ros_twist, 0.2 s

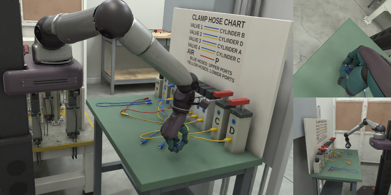R 407 -351 902, 39 -7 -92, -92 -6 -39, 0, tips 16 43 106, 19 50 108, 7 45 62, -10 44 55, -22 42 50. Base. Camera -162 -1027 1393, 49 81 -33, 86 -50 7

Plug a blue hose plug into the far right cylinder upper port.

twist: {linear: {x: -0.074, y: -0.011, z: -0.049}, angular: {x: 0.12, y: 0.68, z: -0.94}}
gripper: {position: 0.000}
thumb: {thumb_x: 0.000, thumb_y: 0.000, thumb_z: 0.000}
index: {index_x: 0.000, index_y: 0.000, index_z: 0.000}
middle: {middle_x: 0.000, middle_y: 0.000, middle_z: 0.000}
ring: {ring_x: 0.000, ring_y: 0.000, ring_z: 0.000}
little: {little_x: 0.000, little_y: 0.000, little_z: 0.000}
cmd_vel: {linear: {x: 0.000, y: 0.000}, angular: {z: 0.00}}
